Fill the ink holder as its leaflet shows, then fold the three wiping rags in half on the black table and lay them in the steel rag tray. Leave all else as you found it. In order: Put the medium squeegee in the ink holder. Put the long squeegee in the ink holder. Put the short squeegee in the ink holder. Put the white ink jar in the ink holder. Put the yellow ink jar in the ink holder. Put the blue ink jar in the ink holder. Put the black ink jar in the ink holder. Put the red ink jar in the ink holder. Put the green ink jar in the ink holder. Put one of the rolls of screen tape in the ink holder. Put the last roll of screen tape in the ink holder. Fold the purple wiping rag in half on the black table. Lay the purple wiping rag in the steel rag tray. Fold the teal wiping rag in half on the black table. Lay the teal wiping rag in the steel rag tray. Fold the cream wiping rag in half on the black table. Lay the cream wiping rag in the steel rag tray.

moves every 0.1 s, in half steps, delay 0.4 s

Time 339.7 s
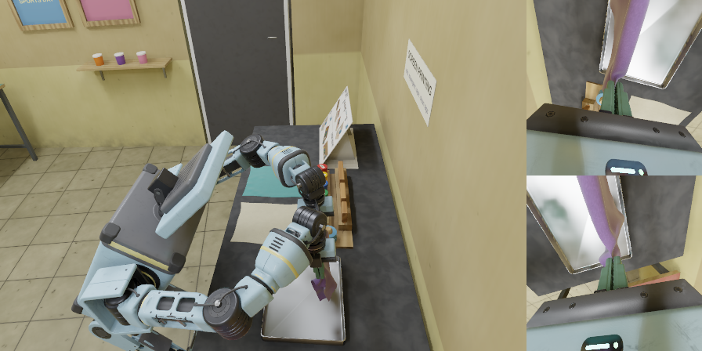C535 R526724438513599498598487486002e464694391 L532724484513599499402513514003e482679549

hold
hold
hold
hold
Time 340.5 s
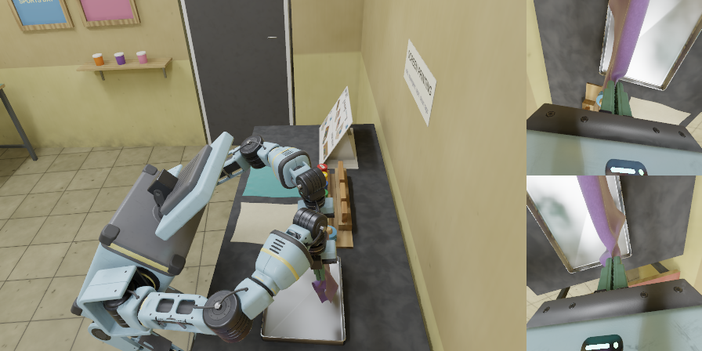C535 R526724437513599498598487486002e464694389 L532724483513599499402513514003e482679547

hold
hold
hold
hold
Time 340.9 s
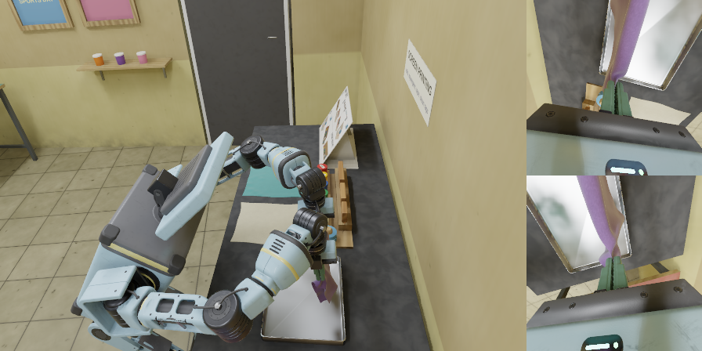C535 R526724437513599498598487486002e464694389 L532724483513599499402513514003e482679547

hold
hold
hold
hold
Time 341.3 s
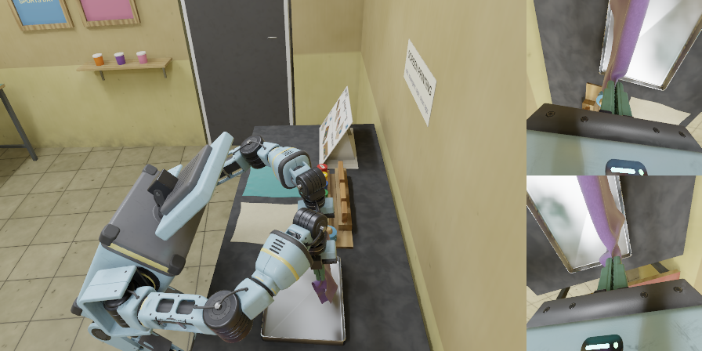C535 R526724437513599498598487486002e464694389 L532724483513599499402513514003e482679547

hold
hold
hold
hold
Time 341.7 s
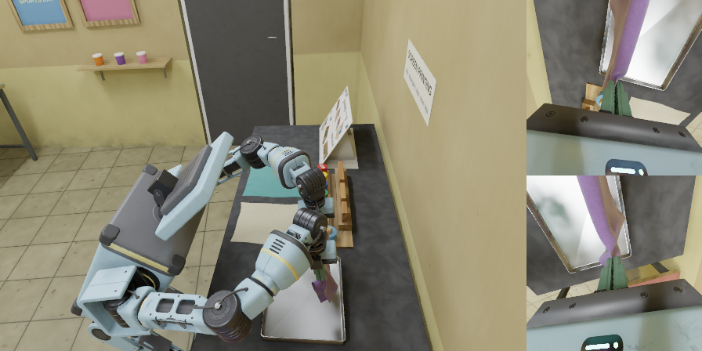C535 R526724437513599498598487486002e464694389 L532724483513599499402513514003e482679547

R502504498 L502504498
R505508495 L505508495
R511514492 L511516492
R517520490 L515522492
R521526489500498498500 L517526490
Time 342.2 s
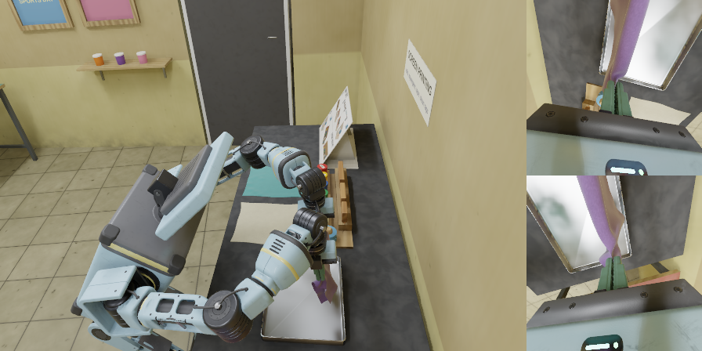C535 R526724437513599498598487486002e464694389 L532724483513599499402513514003e482679547

R521530489 L518528487498498500500
R517532490500500498500 L516530488
R513530490 L515530490
R507526491500500498500 L507530493500500498500
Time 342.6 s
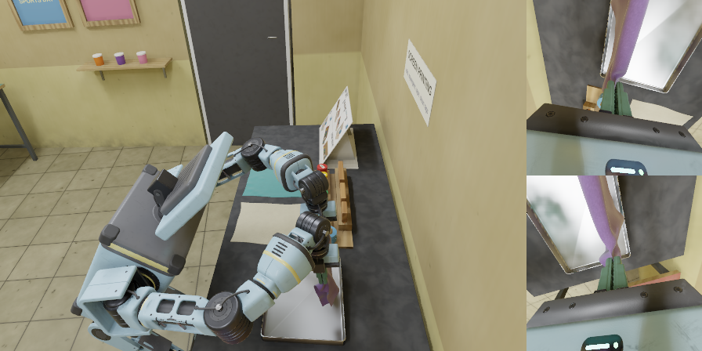C535 R528727435513599498598487486002e465696389 L534727481513599499402513514003e483681545

R499524494 L499528496
R492524497500500498500 L492524499500500498500
R486522500499500496500 L486522502499500496500
R480520503 L480522503
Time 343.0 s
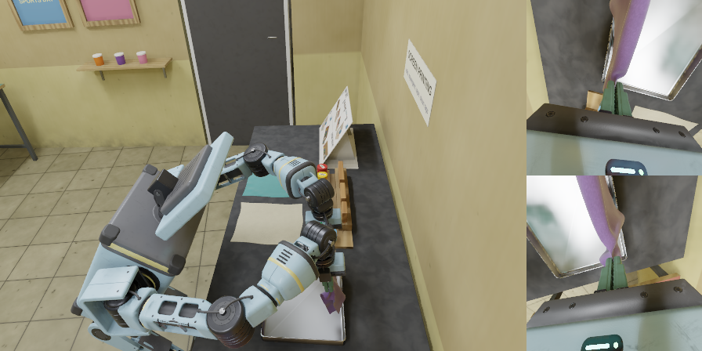C535 R532734433514599498598486486002e465700389 L538734479513599499402513513003e485685542

R476520503500500498500 L474520504500500498500
R474518504499500496500 L472518504499500496500
R472516504499500496500e486504474 L472518502499500496500
R470516502499500496500e489500477 L470518502499500496500
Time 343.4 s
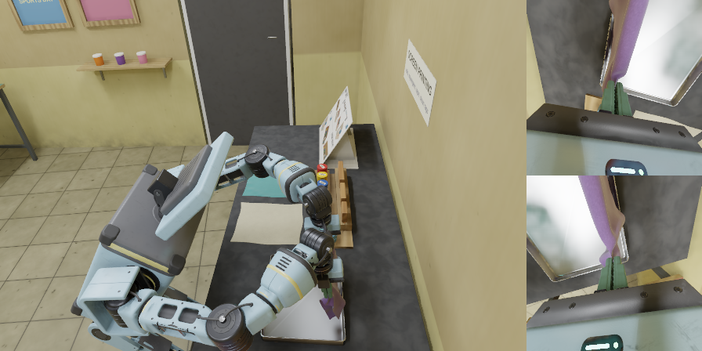C535 R531739432515599498598485487002e464703385 L537739478515599498402515513003e486687544

R470518504499500496500 L470518504499500496500
R470520504499500496500 L470520504499500496500
R470522504499500496500 L470520502499500494500
R470526504499500494500 L470524502499500494500
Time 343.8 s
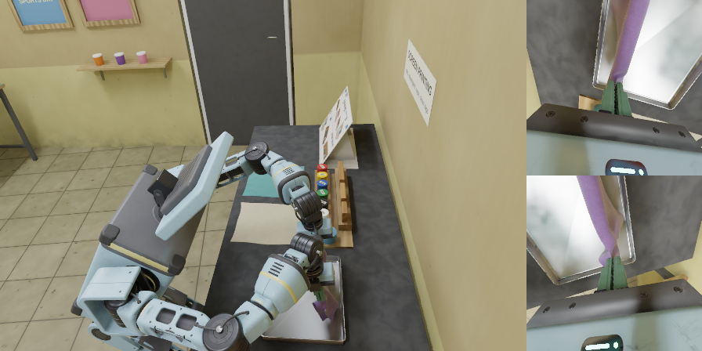C535 R525743433518598497597481487002e462705380 L531744479518598498402518513003e486687549

R470528502499500492500 L470524504499500494500e496496515
R468528503499500494500 L468528505499500494500e496494513
R468528503501500494500 L470528504499500492500
R470528504501500492500 L471528506499500492500
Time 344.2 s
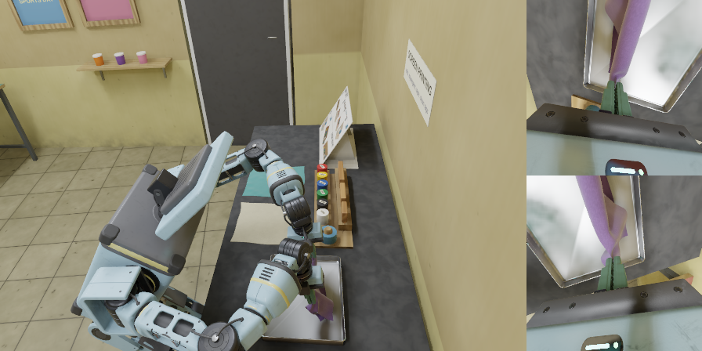C535 R518748434522598497597478487002e460707375 L524748480522598497403522513003e485687553

R470528504499500494500 L471528506499500494500
R472526504499500494500 L473526506499500494500
R476526501499500494500 L475526506499500494500
R476524501499500494500 L474524504499500494500
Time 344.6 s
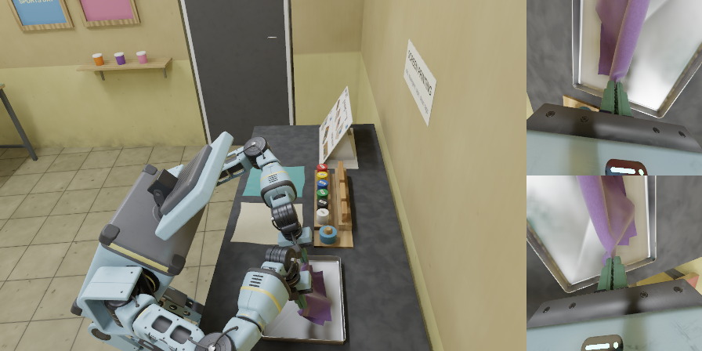C535 R511754435527596497595472487002e457710371 L517754480527596497405527513003e484686556

R476522503499500492500 L476520503499500494500
R476520503499500492500 L478520503499500494500
R476522503499500494500 L478522503499500494500
R478522503499500494500 L476522503499500494500
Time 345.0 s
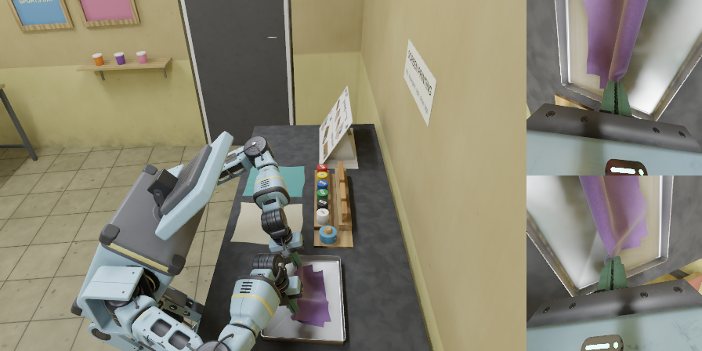C535 R505760435532595496594468487002e455714368 L511760482532595496406532513003e484687558

R478520503499500494500e498504498 L476520503499500494500
R480518503499500494500 L478520503499500494500e501500492
R482514503 L482518503499500494500
R486510502500500498500 L488510500
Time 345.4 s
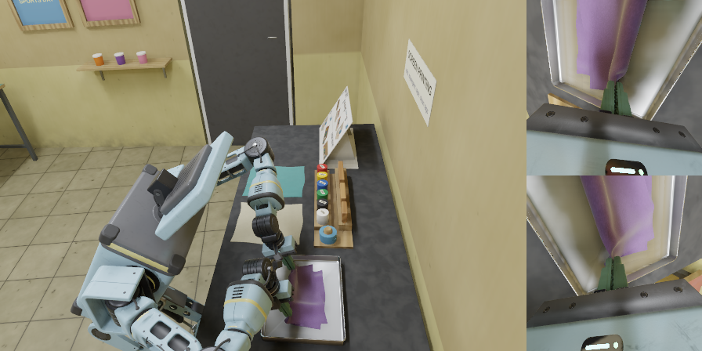C535 R500765436537593495592463487002e454716366 L506765482537593495408537512003e485688558

R492508501498500498500 L492508501
hold
hold
hold
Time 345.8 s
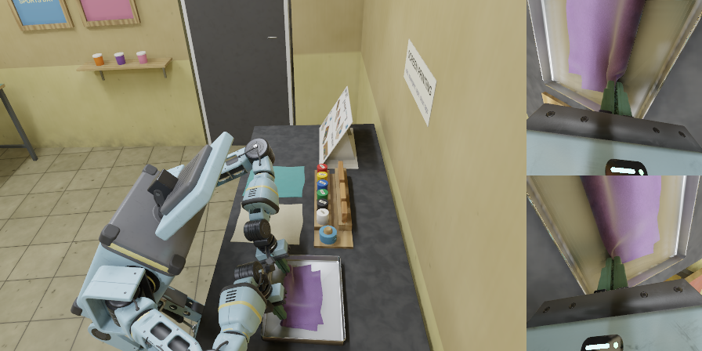C535 R496769437541591495590459487002e453718365 L502769483540591494409541512003e485689557

R500498500500500500514 L498498500502500500504
R498496500500500502515 L498496500502500500511
R496492501503500504500 L496494499500500502500
R496488501503500506503 L496492501501500504505
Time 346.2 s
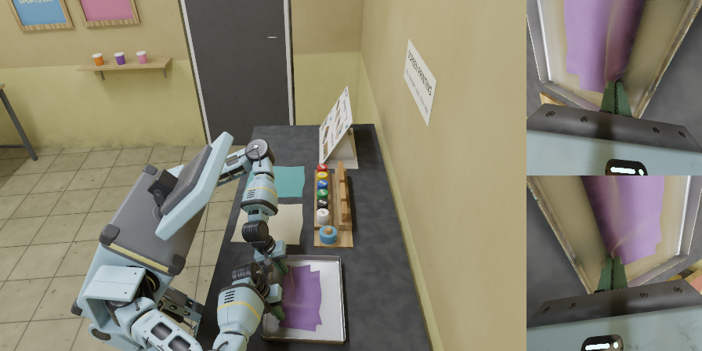C535 R495770437542591494590458488002e453718365 L501770483541591494410542512003e485689557

R496486501501500508500 L496488501501500506500
R496484503501500510500 L496486501501500508500
R498482502501500510500 L496486501501500508500
R500484500502500512500 L498486500501500510503
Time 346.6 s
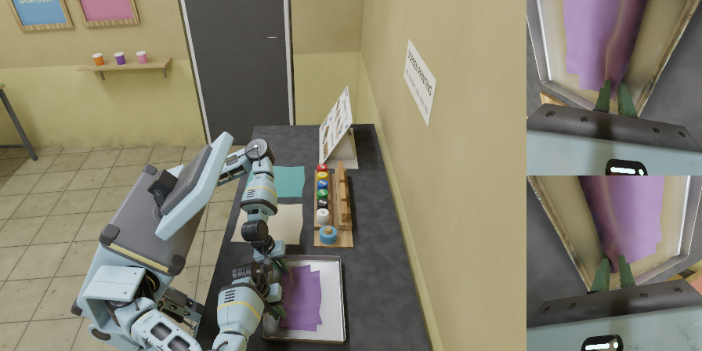C535 R494769437540592495591460487020e453718365 L500769483540591495409540512019e485689557

R506488501500500514500 L500486500501500510500
R514490502502500516505 L504486501501500510500
R523490503503500518500 L511490505502500512500
R528492500503500518500 L519492505502500516500
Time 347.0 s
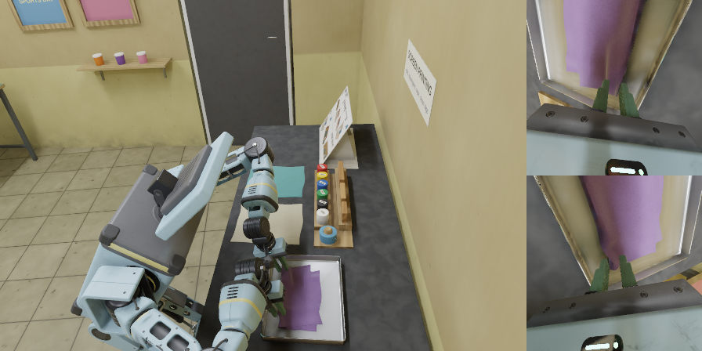C535 R493765437533594496593467487020e453716366 L499766483535594496407535513022e485687558

R532496499502498516497 L523492505502500516500
R534502499502500514500 L525492503502500516500
R534506499501500510500 L527496504502500514500
R534510499501500508500 L527502504502500514500
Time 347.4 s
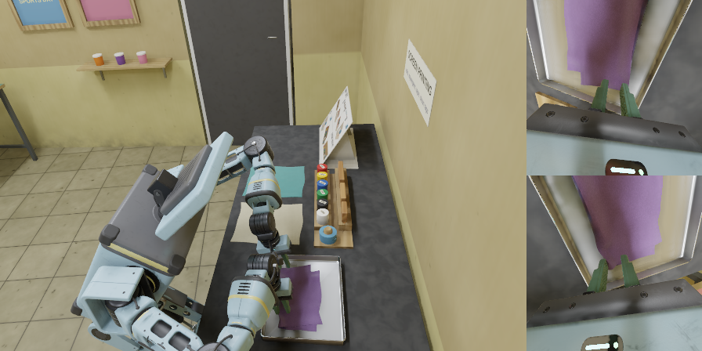C535 R497763438521598497597479487025e455715368 L500763484526596497404526513022e484687559

R532514499501500508500 L525508505502500512500
R532514499501500508500 L525512505501500510500
R532514497501500506500 L527516504501500510500
R532514497501500506500e511498521 L527518504501500510500e504512487
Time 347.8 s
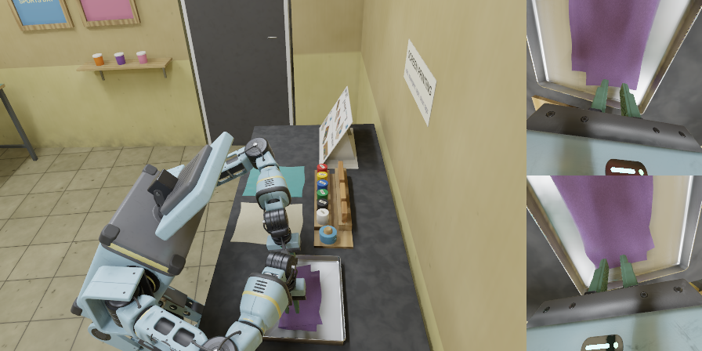C535 R504763438512599499598488487022e458715372 L505762485516599499402516513022e485689560

R530512498501500506500 L525516503501500508500
R528510498501500506500 L523514503501500508500
R522508499 L517512504501500506500
R514506500500500502500 L510508503501500504500
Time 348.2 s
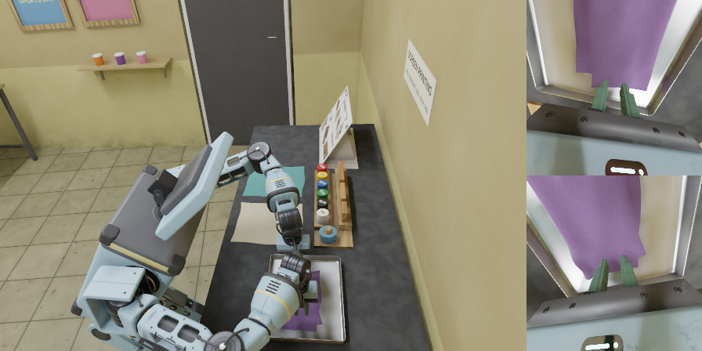C535 R512766437505600500599495487022e461717376 L512765486506600500401506514022e486693559

R506502499
L500502500
hold
hold
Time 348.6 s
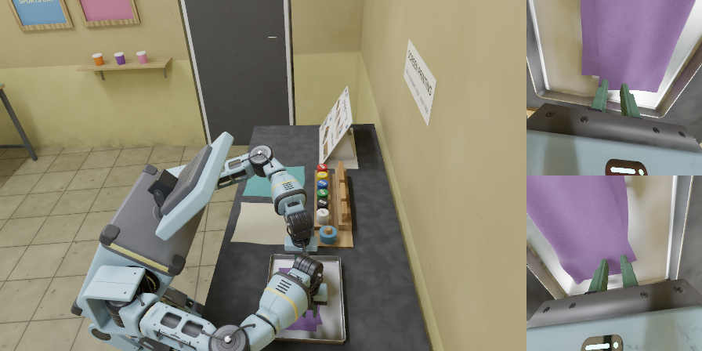C535 R517769437501600500599499487022e463717381 L516768486501600501401500514022e487696556

R500502500 L502502500
R500508500 L502508500
R500514500 L500514500
R500516500 L500518500
R500516500 L500518500
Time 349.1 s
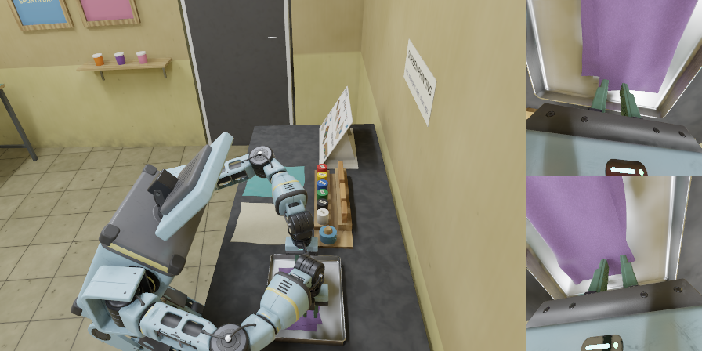C535 R518769437500600500599500487022e464717381 L516768486500600501401500514022e487697556

R500514500 L500512500
R500508500 L500508500
R500506500 L500506500
R500506500 L500506500
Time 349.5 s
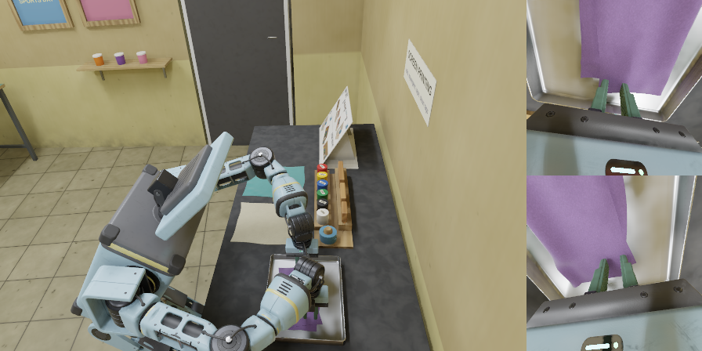C535 R518771437501600500599499487022e464718381 L517771486500600501401500514022e488698556

R500506500 L500506500
R500506500 L500506500
hold
R500508500
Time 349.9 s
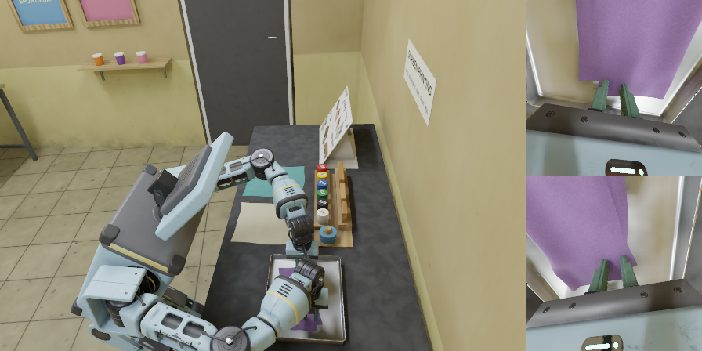C535 R518773437501600500599499487022e463720381 L517773487500600501401500514022e488699556

hold
R500506500
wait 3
L502506498
R497506496 L505506495
R495506493 L509506491
R495506493 L513504490
R495506491 L513504490
R495506491 L511506490
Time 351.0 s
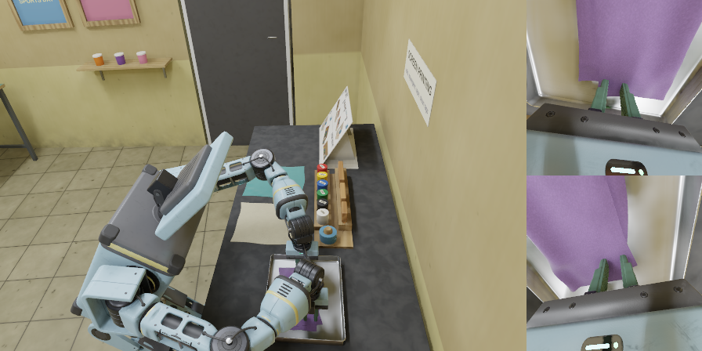C535 R518774437501600500599499487022e463720381 L517774486500600501401500514022e488699555

R495506491 L511504490
R495506491 L511504490
R495506491 L511506490
R495506493 L511506490
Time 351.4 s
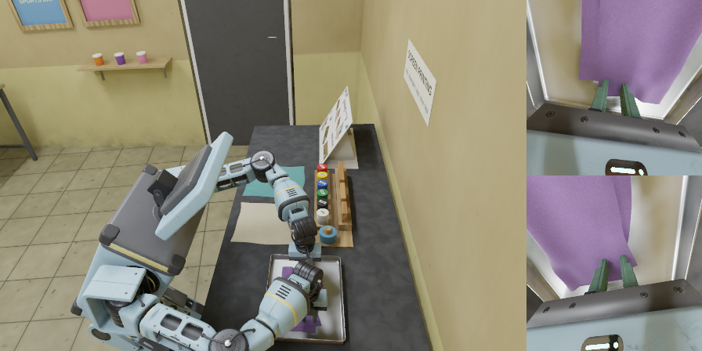C535 R517774435501600500599499487022e463720380 L519774484500600501401500514022e489700553

R495506491 L511506492
R495506491 L511506492
R495506491 L513504490
R495506491 L513506490
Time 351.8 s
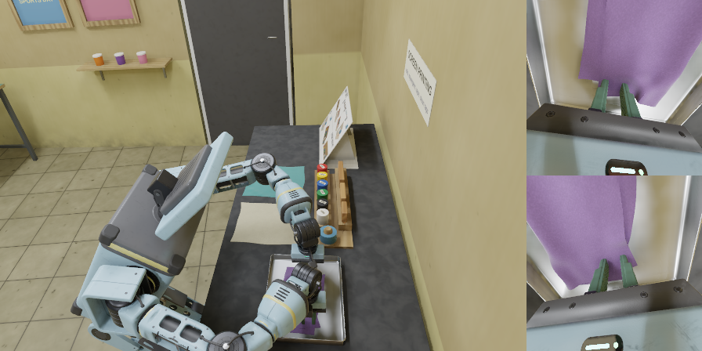C535 R516774434501600501599499487022e462720378 L521774482500600501401500514022e489701550

R495506491 L511506490
R495506491 L511504490
L509504493
hold
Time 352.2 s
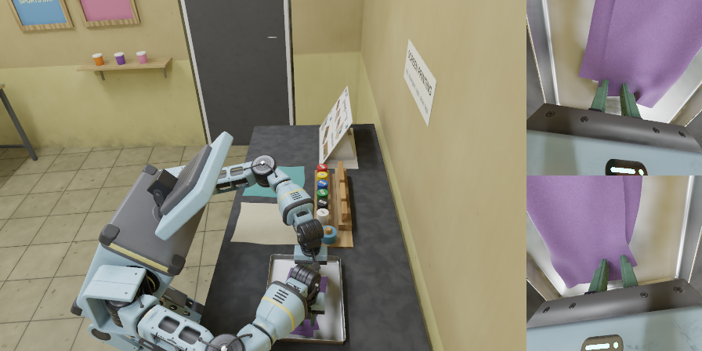C535 R514774432501600501599499487022e461720376 L524774480500600501401500514022e489702547

hold
hold
R500506498 L500506502
R504506499 L495506505
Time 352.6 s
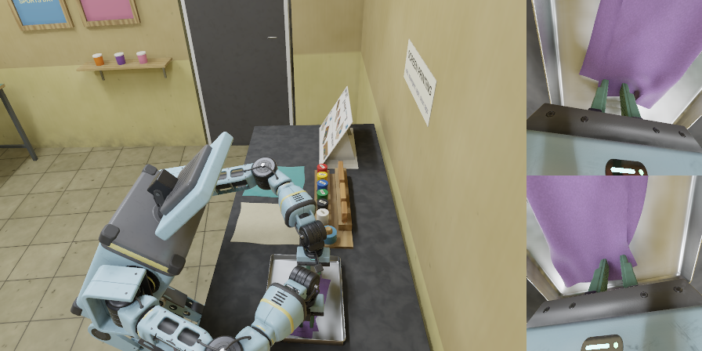C535 R514774431501600501599499487022e460720375 L526774478500600501401500514022e490702545

R507506503 L491504509
R507506505 L489506510
R507506505 L489506510
R507506505 L489506510
R507504505 L489506510
R509504505 L490504512
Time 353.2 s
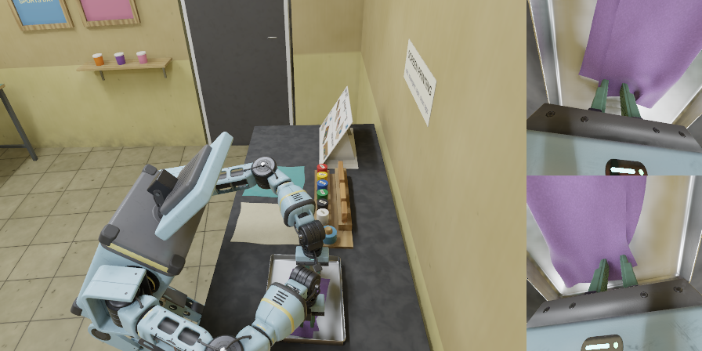C535 R514774432501600500599499487022e460720376 L524774479500600501401500514022e489702546

R509506505 L488506512
R507506505 L487506510
R507504505 L489504510
R507504505 L489506510
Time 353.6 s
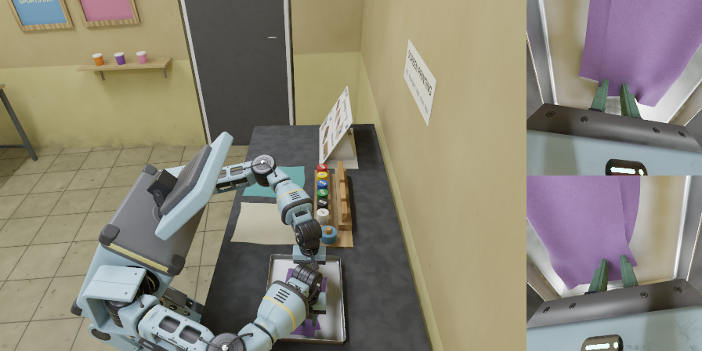C535 R516773433501600500599499487022e461720378 L522774481501600500401501514022e489702549

R507506505 L490506512
R507506505 L488506512
R507504505 L491506509
hold
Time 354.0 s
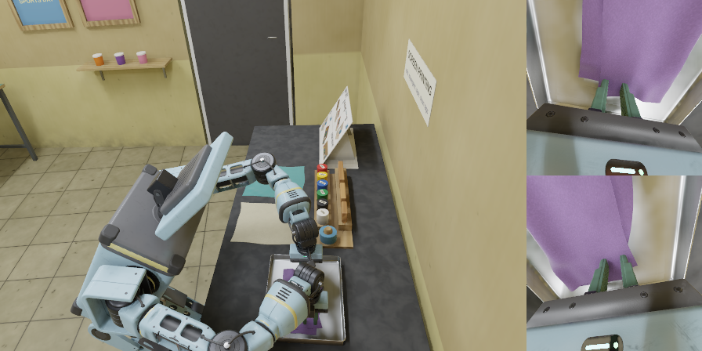C535 R517773434501600500599499487022e462720379 L520774483501600500401501514022e489701551

hold
hold
L498504502
R500500500 L498502502
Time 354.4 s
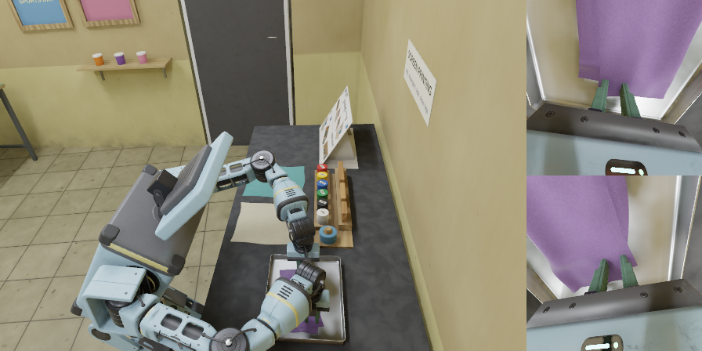C535 R519773435501600500599499487022e463720381 L517774484501600500401501514022e489700554

R500494500 L500496502
R502490498498500502497 L500492502500500502497
R503490495 L503490504500500502496
R506492497500502500494 L505490507500500500494
R512496496 L507492509
R518498495500500500495 L508496511500500500495
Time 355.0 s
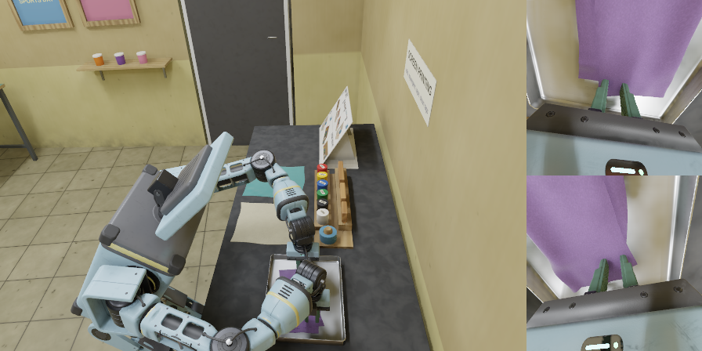C535 R519773435501600500599500487022e463720381 L517773485500600501401500514022e488700554

R521500493 L510500515
R521502493500500500492 L512502514500500500492
R519502493 L512502514
R515502494 L512502512
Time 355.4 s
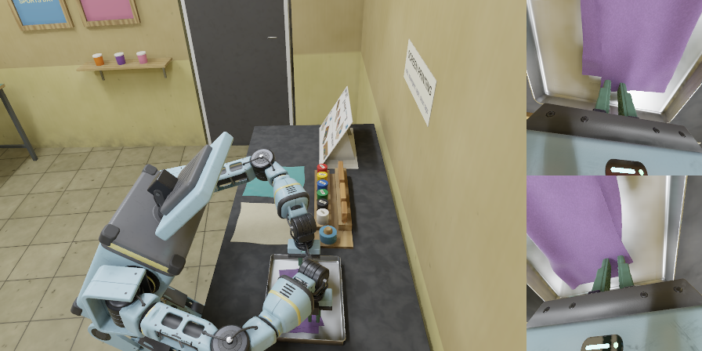C535 R521771434500600500599500486008e464719382 L518771486500600501401500514008e488699555

R512500496 L510502511
R508500497 L505500507
hold
R502500500
